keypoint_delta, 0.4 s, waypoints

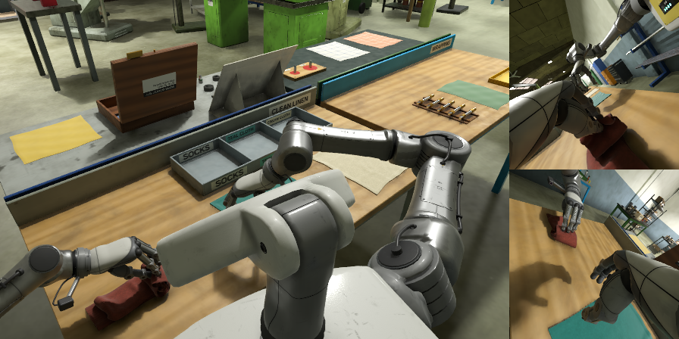R -24 642 692, 0 100 0, -98 0 22, 59, tips 12 13 134, 25 88 136, 7 88 135, -12 89 131. L -254 695 567, 50 83 25, -74 56 -37, 2, tips 17 -40 136, 27 -57 136, 8 -59 137, -11 -52 132. Base. Camera 755, -1 58 82, 100 1 0

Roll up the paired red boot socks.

R500500500496500501504500499t500500500i500500500m500500500r500500500 L491507495512491511504495508t502483494i497510497m499507497r500500500 B500500500
